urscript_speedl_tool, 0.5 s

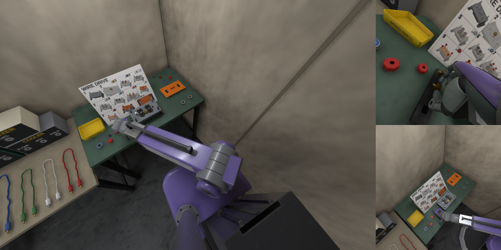R -451 800 426, 1 100 -1, -60 1 80, 8, tips 18 29 104, 18 67 105, 7 37 87, -9 32 79, -18 32 70. Base. Camera 826, 0 86 50, 100 0 0

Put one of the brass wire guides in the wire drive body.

speedl(in_tool([0.000, 0.000, 0.000, 0.00, 0.00, 0.00]), a=5)
rq_move(255)
set_thumb([0.000, 0.010, 0.000])
set_index([0.003, -0.014, -0.002])
set_middle([0.000, 0.000, 0.000])
set_ring([0.000, 0.000, 0.000])
set_little([0.000, 0.000, 0.000])
set_base([0.000, 0.000, 0.000])
